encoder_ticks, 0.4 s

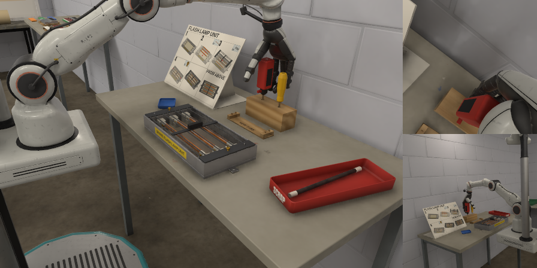R joints 8 51 43 -23 88 -41, 777 -72 138, -42 -5 -91, 90 11 -42, 125, tips 21 -7 177, 30 139 178, 5 140 178, -18 140 173, -39 139 150. Torso joints 505. Base. Camera 78 -965 506, 41 79 -46, 89 -46 0
2134,2631,2542,1791,3047,1581,125,21,-7,177,30,139,178,5,140,178,-18,140,173,-39,139,150,505,0,0,2048

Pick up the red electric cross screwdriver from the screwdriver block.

2131,2702,2418,1762,3116,1559,124,21,-6,177,30,139,178,6,140,178,-18,140,172,-39,140,150,505,0,0,2048
